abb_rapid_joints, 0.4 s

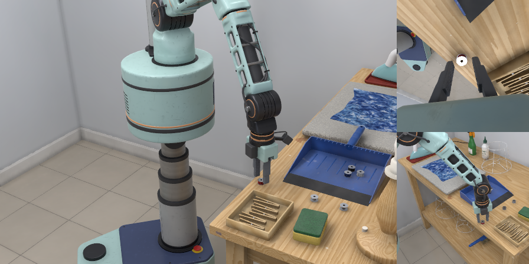R joints 78 60 1 86 -1 33 -92, 166 -601 13, 0 -1 -100, 28 -96 1, 34. Torso joints 280. Camera -223 -1719 776, 17 87 -46, 98 -21 -4
MoveAbsJ [77.9,60.4,0.9,85.7,-1.4,33.5,-92.5], vmax, fine, tool0;
g_MoveTo 34.1;
Set_torso [280.0];

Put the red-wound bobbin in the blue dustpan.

MoveAbsJ [77.8,61.8,0.9,85.1,-1.3,32.8,-92.1], vmax, fine, tool0;
